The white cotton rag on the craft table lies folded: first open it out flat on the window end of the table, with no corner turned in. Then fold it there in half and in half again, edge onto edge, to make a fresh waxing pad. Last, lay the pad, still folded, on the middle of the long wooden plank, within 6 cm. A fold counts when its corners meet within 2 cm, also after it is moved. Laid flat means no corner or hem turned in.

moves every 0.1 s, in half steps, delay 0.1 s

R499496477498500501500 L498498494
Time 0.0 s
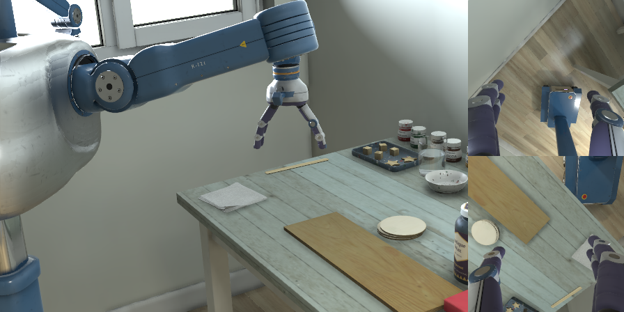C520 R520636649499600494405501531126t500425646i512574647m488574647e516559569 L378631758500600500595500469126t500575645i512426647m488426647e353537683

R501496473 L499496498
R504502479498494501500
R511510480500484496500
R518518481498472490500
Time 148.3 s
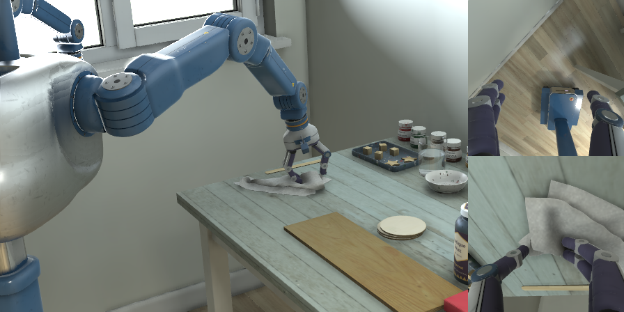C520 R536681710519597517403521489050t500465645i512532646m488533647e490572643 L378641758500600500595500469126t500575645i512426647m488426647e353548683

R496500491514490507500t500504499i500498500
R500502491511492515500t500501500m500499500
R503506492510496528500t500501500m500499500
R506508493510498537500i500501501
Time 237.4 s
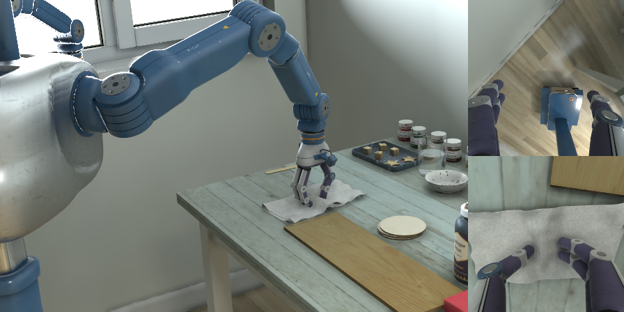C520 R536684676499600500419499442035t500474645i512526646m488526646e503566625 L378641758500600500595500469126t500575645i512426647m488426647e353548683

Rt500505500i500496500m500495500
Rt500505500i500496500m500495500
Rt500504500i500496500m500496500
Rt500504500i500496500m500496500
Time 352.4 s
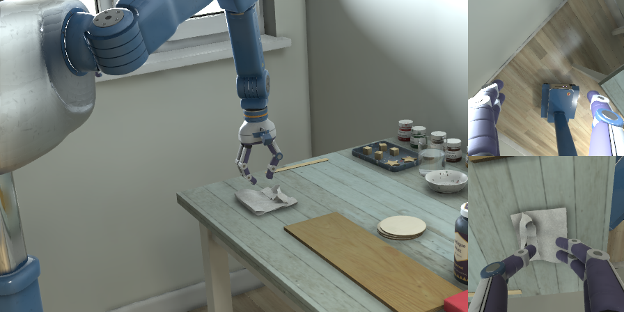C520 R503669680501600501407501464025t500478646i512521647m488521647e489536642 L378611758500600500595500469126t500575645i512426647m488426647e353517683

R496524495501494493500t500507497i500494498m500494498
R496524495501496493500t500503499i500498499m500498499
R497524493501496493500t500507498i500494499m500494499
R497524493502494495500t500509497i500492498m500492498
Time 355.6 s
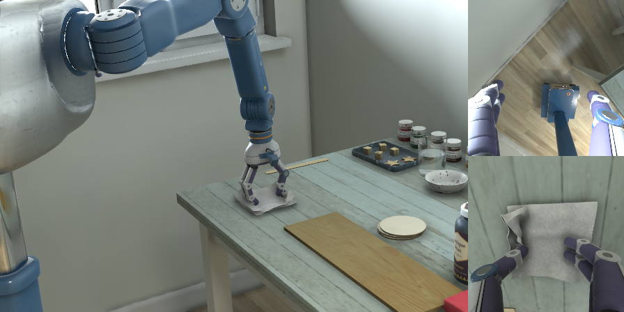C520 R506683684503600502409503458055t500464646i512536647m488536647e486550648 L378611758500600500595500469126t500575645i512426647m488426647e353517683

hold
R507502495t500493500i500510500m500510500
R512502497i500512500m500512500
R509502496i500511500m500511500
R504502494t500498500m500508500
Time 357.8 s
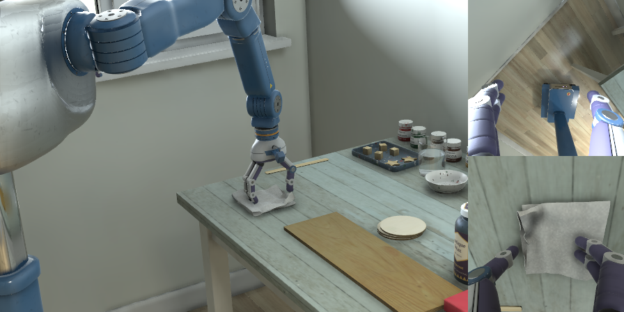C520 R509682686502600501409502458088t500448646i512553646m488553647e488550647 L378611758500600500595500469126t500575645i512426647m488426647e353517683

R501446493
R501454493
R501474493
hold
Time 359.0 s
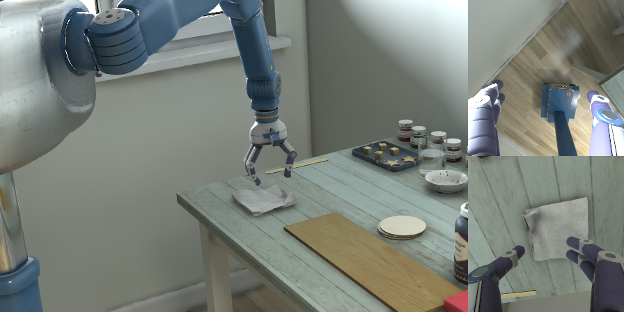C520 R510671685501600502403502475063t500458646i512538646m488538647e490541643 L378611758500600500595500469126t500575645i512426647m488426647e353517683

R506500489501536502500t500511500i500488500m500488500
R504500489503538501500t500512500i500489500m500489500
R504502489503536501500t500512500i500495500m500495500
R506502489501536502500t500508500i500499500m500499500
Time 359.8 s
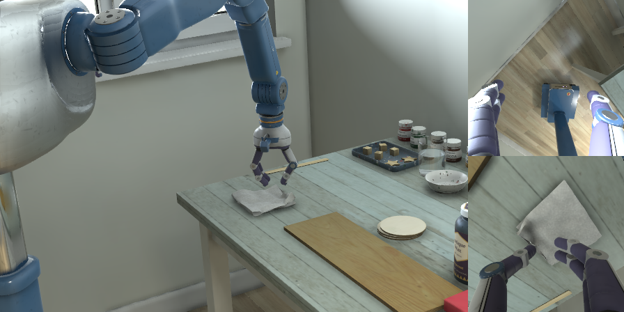C520 R511673684499600505404498528027t500476645i512520646m488520646e492543641 L378611758500600500595500469126t500575645i512426647m488426647e353517683

R505502491501536502500t500504499i500497500m500496500
R505502491501536502500t500500501i500501500m500501500
R505502491502538504500i500501500m500501500
R503504492502536504500i500501500
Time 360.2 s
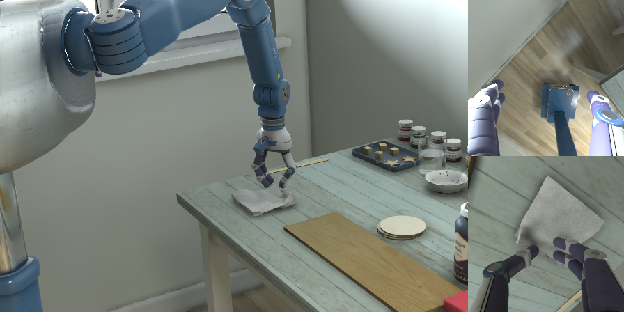C520 R512674684498600506413496550021t500480645i512519646m488518646e493544641 L378611758500600500595500469126t500575645i512426647m488426647e353517683

R503504492499536503500
R503504492499534503500
R501502493499536503500
R501502493501536502500
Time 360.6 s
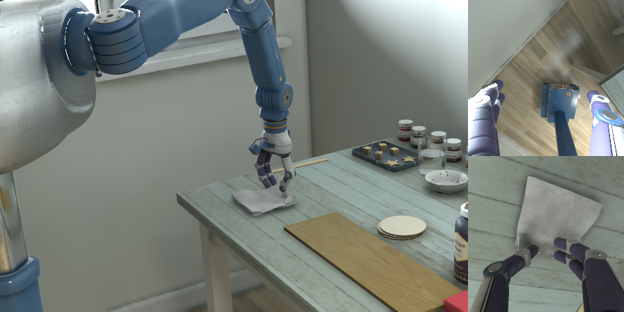C520 R512676684497600507430493571024t500479646i512520646m488520646e494545640 L378611758500600500595500469126t500575645i512426647m488426647e353517683

R502502495502532504500
R504504494502528504500
R505512496500518500500
R507522497
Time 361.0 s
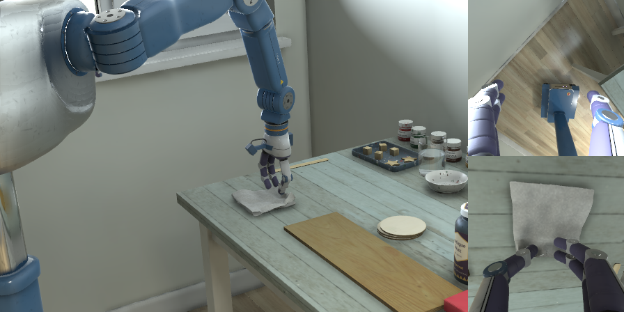C520 R513677684495600509452490587024t500479646i512520646m488520646e494547640 L378611758500600500595500469126t500575645i512426647m488426647e353517683

R511522500
R511514500500500500500
R510510498
R507508497
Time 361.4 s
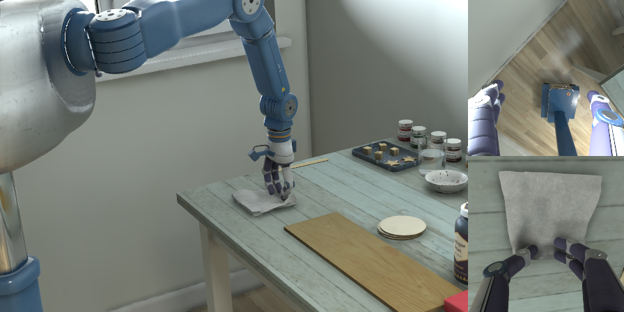C520 R514682685496600508455491589024t500479646i512520646m488520646e494552642 L378611758500600500595500469126t500575645i512426647m488426647e353517683

R506504498
Rt500499500
hold
hold
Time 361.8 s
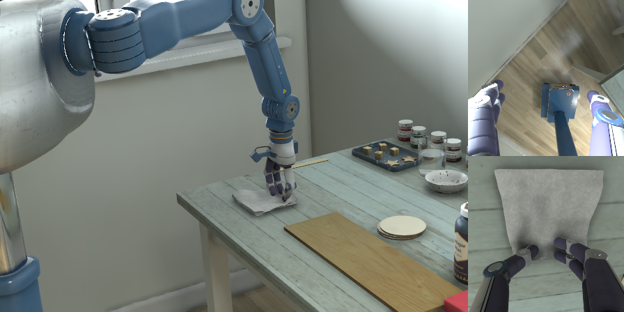C520 R515683685496600508455491589023t500480645i512520646m488520646e494553642 L378611758500600500595500469126t500575645i512426647m488426647e353517683

hold
R499502498495500498500t500492500i500505500m500505500
R496504502489500496500t500491501
R498502501491500495500t500491501
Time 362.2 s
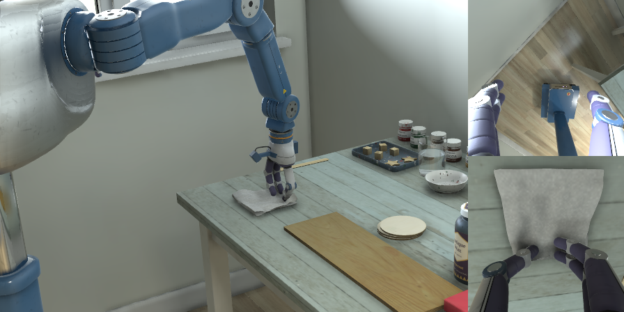C520 R515683685496600507455492589025t500479645i512521646m488521646e493554643 L378611758500600500595500469126t500575645i512426647m488426647e353517683

Rt500492501
Rt500494501
Rm500502501
Rt500498501i500498500m500500501
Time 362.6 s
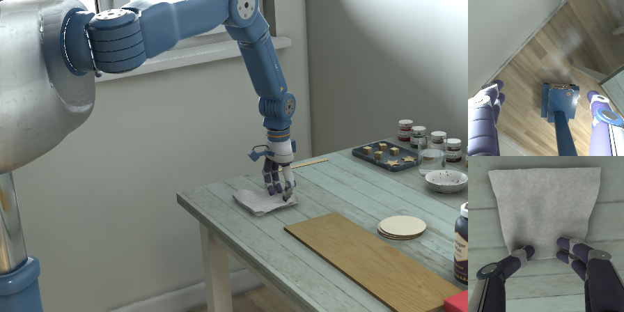C520 R515683687498600503455496589034t500473645i512525646m488524646e491555645 L378611758500600500595500469126t500575645i512426647m488426647e353517683

R498502496t500499501i500499500
R496502502497500499500t500497501i500502500m500503500
R496502502t500496501i500506500m500507500
Rt500496500i500507500
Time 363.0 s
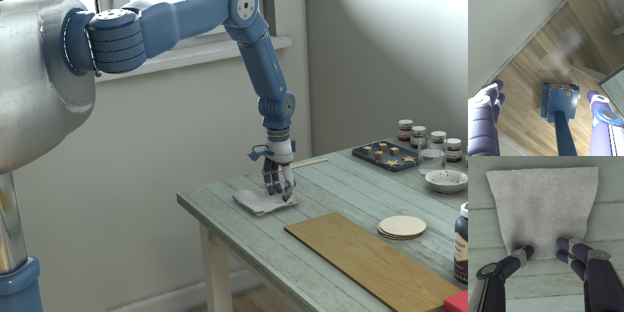C520 R514683687498600503455497589035t500472645i512524646m488523646e490555645 L378611758500600500595500469126t500575645i512426647m488426647e353517683

Rt500496500m500508500
Rm500506500
Rt500496501m500506501
R498500496t500490501i500507500m500512500
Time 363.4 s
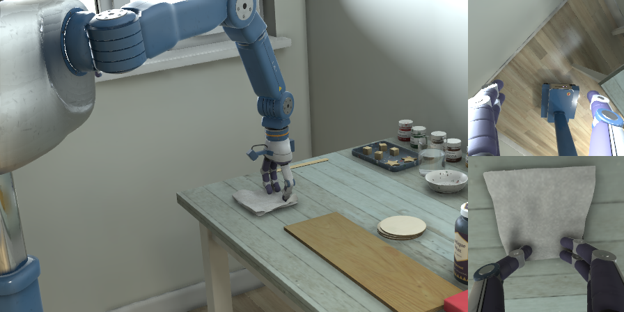C520 R514683688499600502455497589044t500469645i512530646m488530646e490555646 L378611758500600500595500469126t500575645i512426647m488426647e353517683

R496500502499500498500t500488501m500512500
R496502502t500488501m500511500
Rt500491500
hold
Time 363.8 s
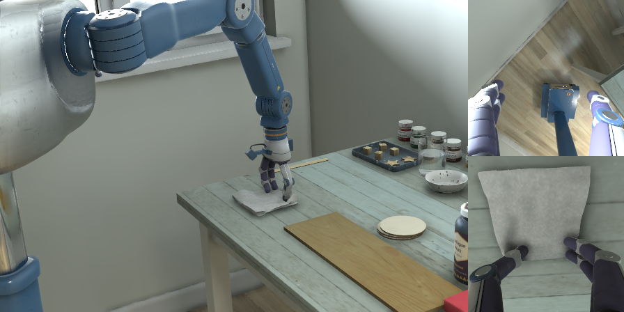C520 R513683689499600502454498589058t500462645i512536646m488540646e489555647 L378611758500600500595500469126t500575645i512426647m488426647e353517683

Rt500498500i500499500m500502500
Rt500505500i500496500m500497500
R499500494t500504500i500497500
R497500499497502499500t500500501i500502500m500499500
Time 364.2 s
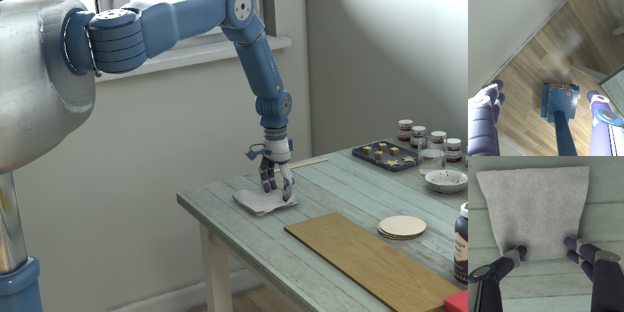C520 R513683689499600502454498589059t500461645i512535646m488541646e489555647 L378611758500600500595500469126t500575645i512426647m488426647e353517683

Rt500495500i500507500m500502500
R498502496t500494500i500508500
Rt500494500i500508501m500503501
Ri500508501m500503501
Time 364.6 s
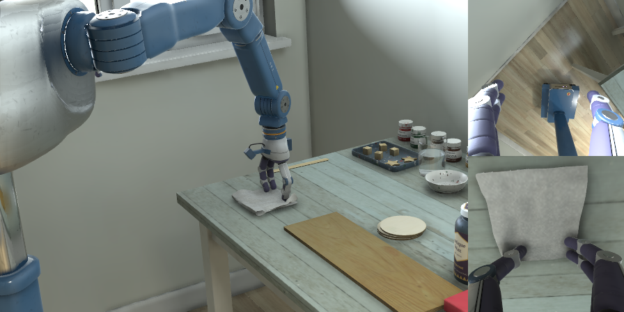C520 R513683690499600501455499589061t500460645i512537646m488540646e488556647 L378611758500600500595500469126t500575645i512426647m488426647e353517683

Rt500495501m500504501
Ri500507500
R502502495t500500501i500503500m500500501
R508502499t500505500i500497500m500497500
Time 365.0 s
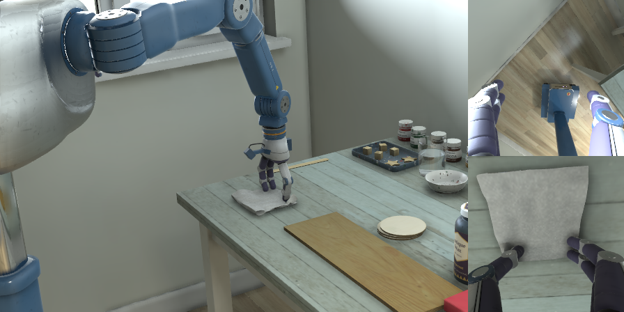C520 R513683690499600501455498589068t500456646i512541647m488541647e488556647 L378611758500600500595500469126t500575645i512426647m488426647e353517683

R514502503t500511498i500492499m500492499
R520502506t500515498i500488499m500489499
R521500508i500490499m500490499
R521500508i500493500
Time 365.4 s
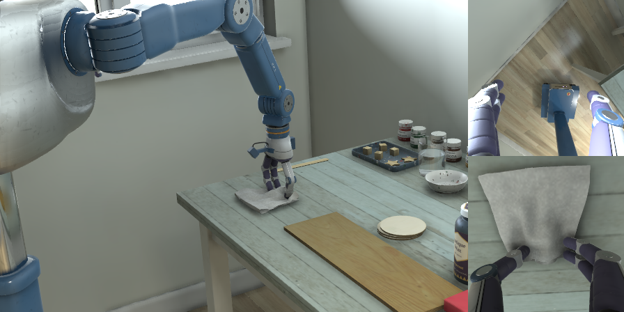C520 R515683692499600501455499589052t500466645i512535646m488535646e488558647 L378611758500600500595500469126t500575645i512426647m488426647e353517683

R520500506i500495500m500496500
R520498506t500501501
R517500504t500500501i500498501m500499501
R511500500t500499501
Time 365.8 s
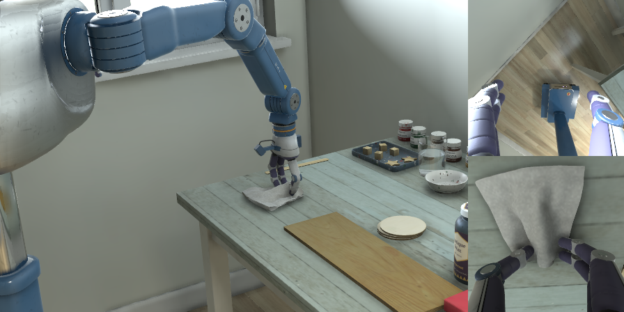C520 R520683696499600501455499589037t500472644i512527645m488527645e488562647 L378611758500600500595500469126t500575645i512426647m488426647e353517683

Rm500500501
hold
hold
R498488486
R498476479
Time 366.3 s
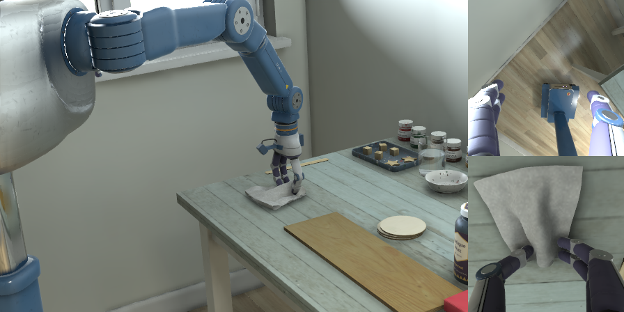C520 R521683697499600501455498589037t500472645i512526646m488527646e488564647 L378611758500600500595500469126t500575645i512426647m488426647e353517683

R496462465
R493450455t500495500i500506500m500505500
R493450453t500488500i500513500m500512500
R494464461
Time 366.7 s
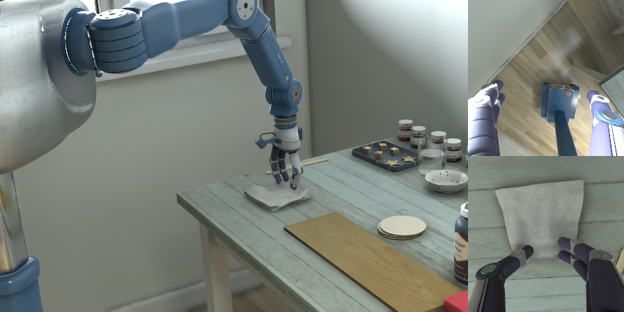C520 R520676692499600501455498589040t500471645i512527646m488528646e491553645 L378611758500600500595500469126t500575645i512426647m488426647e353517683

R499482477
Ri500504500
R502498495
R500496489t500509500i500491500m500491500
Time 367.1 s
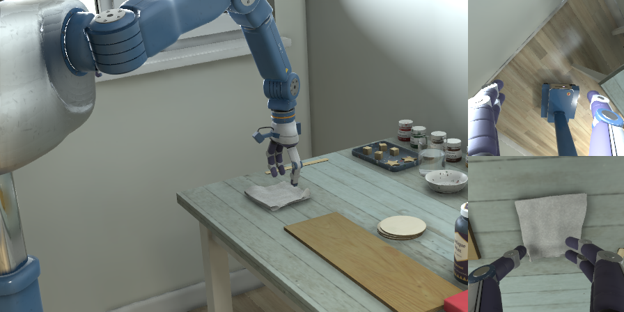C520 R519672687499600501455498589061t500460645i512538646m488538646e493547642 L378611758500600500595500469126t500575645i512426647m488426647e353517683

R499496477502500499500t500512500i500488500m500488500
R500496465t500512500i500488500m500488500
R501498458503500501500t500501500i500499500m500499500
R504502459t500505499i500496499m500496499
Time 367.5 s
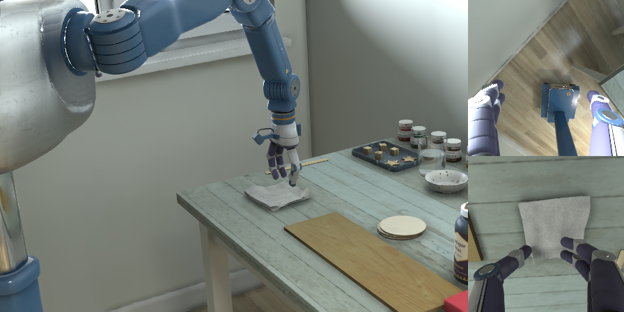C520 R519672685499600502455498589042t500470645i512529647m488529646e494545640 L378611758500600500595500469126t500575645i512426647m488426647e353517683

R503510462503502501500t500501500i500499500m500499500
R501516467t500506499i500495499m500496499
R501520473502500499500t500509498i500493499m500493499
R501524478t500500501i500500501m500500501
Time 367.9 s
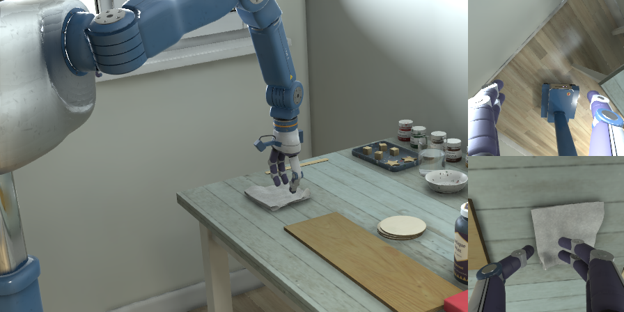C520 R519675678498600505455495589036t500473645i512527646m488526646e498545636 L378611758500600500595500469126t500575645i512426647m488426647e353517683

R502528480502500499500t500500501i500500501m500500501
R502526484t500497502m500501501
R502526488500500500500
R499520492t500499500
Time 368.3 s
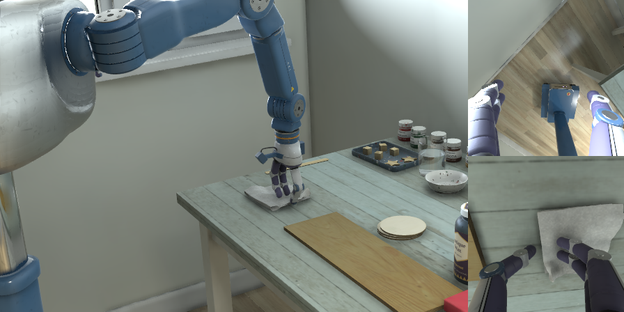C520 R519681675497600506455493589032t500476645i512525647m488525647e499550636 L378611758500600500595500469126t500575645i512426647m488426647e353517683

R499510492
hold
hold
R500504491497502499500i500499500
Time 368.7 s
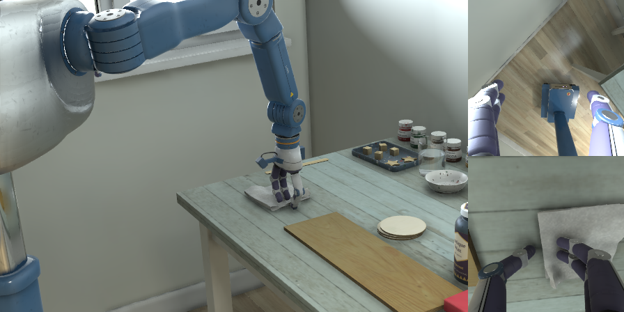C520 R519683675497600506455493589032t500475645i512524647m488524647e498552637 L378611758500600500595500469126t500575645i512426647m488426647e353517683

R500502491495502498500t500500501
hold
R500502491497500499500
hold
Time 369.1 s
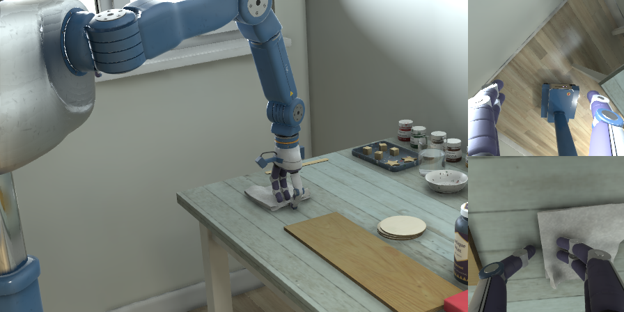C520 R519683675498600504455495589032t500475645i512524646m488524646e498552638 L378611758500600500595500469126t500575645i512426647m488426647e353517683

hold
R498502494t500505500i500495500m500495500
R497502497
R497502499t500505500m500495500
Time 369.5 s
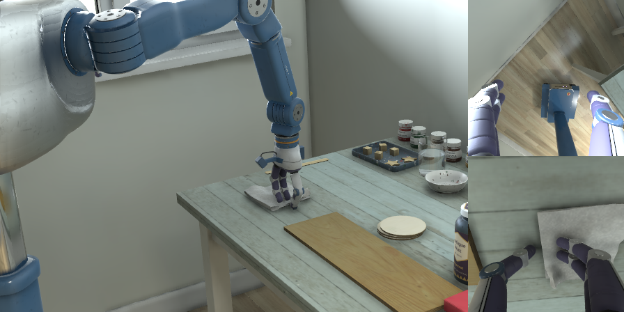C520 R519683675498600504455496589032t500475646i512524646m488524646e498552638 L378611758500600500595500469126t500575645i512426647m488426647e353517683

R497502499500500500500t500505500i500496500m500496500
R497502499t500505500i500496500m500496500
R497502499502502499500t500505500i500496501m500496501
R497502499503502501500t500505500i500497501m500496501
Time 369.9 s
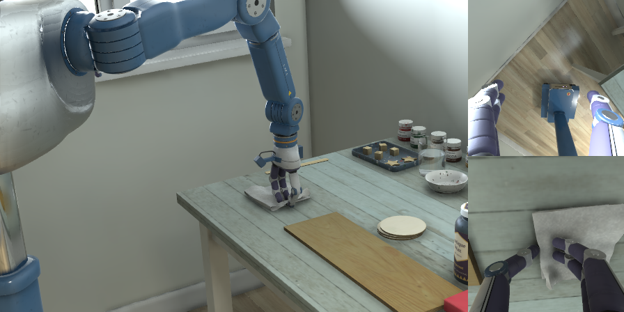C520 R518683677498600504455495589018t500482645i512517646m488517646e497552639 L378611758500600500595500469126t500575645i512426647m488426647e353517683

R497502499503500501500t500505500i500496500m500496500
R497502499503500503500t500505500i500496500m500496500
R497502499503500503500t500505500i500496500m500496500
R501502497503500501500i500497501m500496501
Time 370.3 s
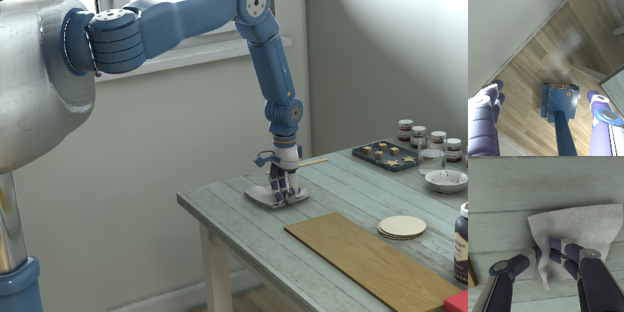C520 R517683678497600507455492589007t500488645i512512646m488511646e497552639 L378611758500600500595500469126t500575645i512426647m488426647e353517683

Rt500504501i500497501m500496501
R501502493t500504500i500496500m500496500
Rt500505500i500495500m500495500
Rt500506500i500495500m500494500
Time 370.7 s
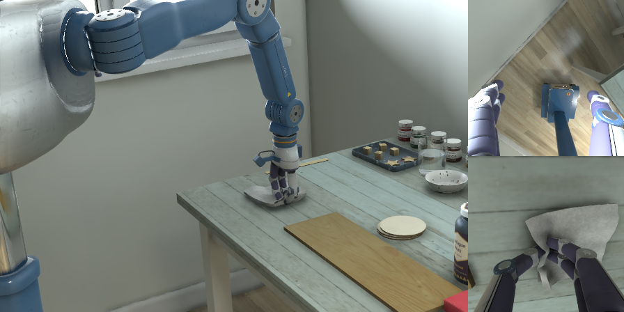C520 R517683679496600509455491589000t500491646i512509647m488508647e497552639 L378611758500600500595500469126t500575645i512426647m488426647e353517683

R503502492t500501500i500494500m500499500
R505492487t500501499i500493499m500499499
R507482482t500506498i500496498m500495498
R508472479t500510496i500495497m500492497
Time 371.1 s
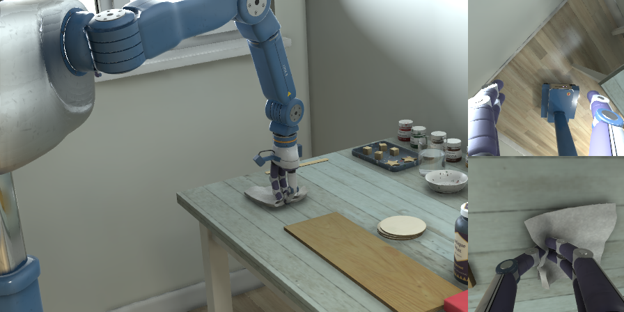C520 R517683678496600509455490589000t500491647i512506648m488508648e498552638 L378611758500600500595500469126t500575645i512426647m488426647e353517683

R506468480t500514494i500492496m500489496
R504478483t500514493i500490495m500489495
hold
hold
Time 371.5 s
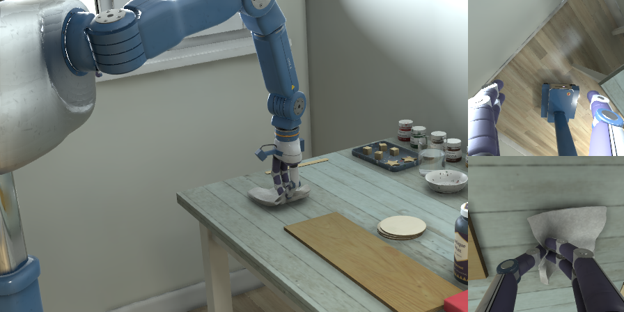C520 R519678676496600509455490589000t500493646i512506647m488505647e500547634 L378611758500600500595500469126t500575645i512426647m488426647e353517683

hold
hold
hold
R500490491 L497492493
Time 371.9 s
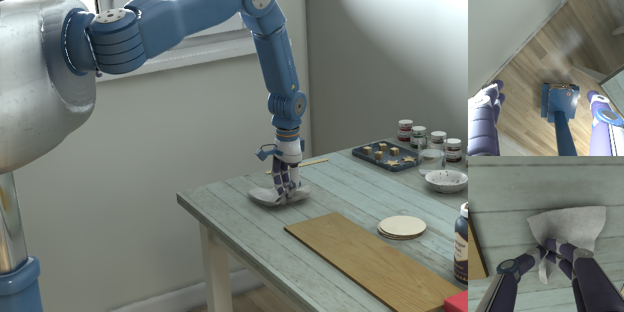C520 R519678676496600508455491589000t500493646i512506647m488505647e500547634 L378611758500600500595500469126t500575645i512426647m488426647e353517683

R500478491e484510524 L498482494e510538528
R501466493e484498524 L498470494e511524530
R501466493e483498527 L498470494e511524530
R500480491 L497482493e511536530
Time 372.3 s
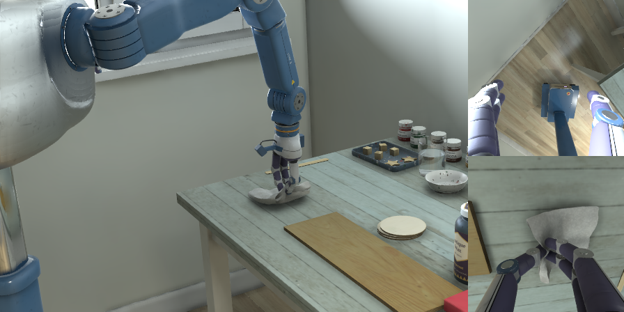C520 R519675676496600509455490589000t500493646i512506647m488505647e500544634 L378608758500600500595500469126t500575645i512426647m488426647e353514683

hold
hold
hold
R509494476
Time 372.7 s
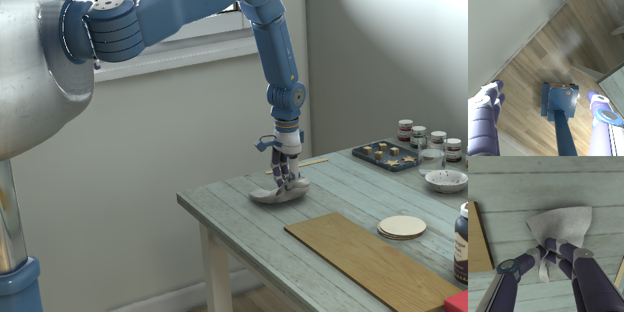C520 R519673676496600508455491589000t500493646i512506647m488505647e500542634 L378606758500600500595500469126t500575645i512426647m488426647e353511683

R517494458497502499500
R520494446 L499496494
R523494438496500500500
R529494431496500500500
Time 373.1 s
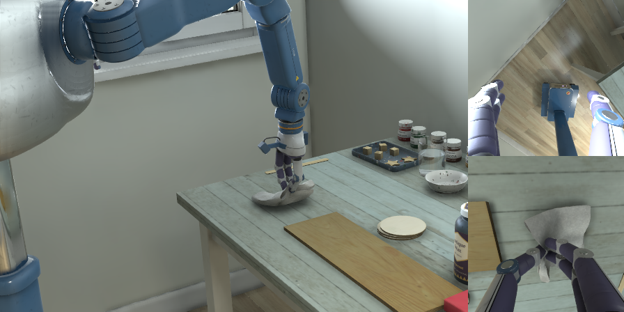C520 R521673670496600508455491589000t500493646i512506647m488505647e504541630 L378606758500600500595500469126t500575645i512426647m488426647e353511683

R531492426496500500500
R529492422494500501500
R531492421493502499500
R528492420493502499500
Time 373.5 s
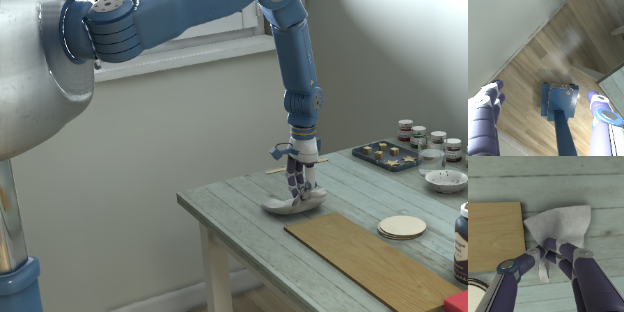C520 R528673657494600505455493589000t500493646i512506647m488505647e511541617 L378606758500600500595500469126t500575645i512426647m488426647e353511683

R528492418491500500500
R529492417489500500500
R531492417487500501500
R531492417485502500500
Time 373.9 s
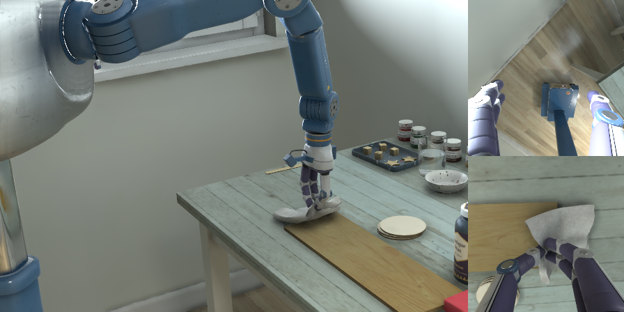C520 R535673642494600500455497589000t500493646i512506647m488505647e516543603 L378606758500600500595500469126t500575645i512426647m488426647e353511683

R531494415485502500500
R529494416487500499500
R528494420487500501500
R526494425489500500500
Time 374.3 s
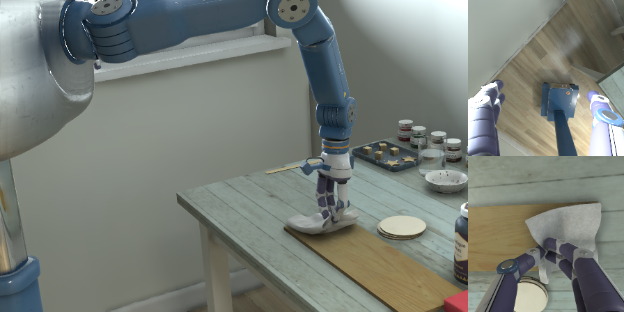C520 R541674628493599492456504590000t500493646i512506647m488505647e519547592 L378606758500600500595500469126t500575645i512426647m488426647e353511683

R521492434491500500500
R520492437
R520494437494502501500
R521494434494500501500
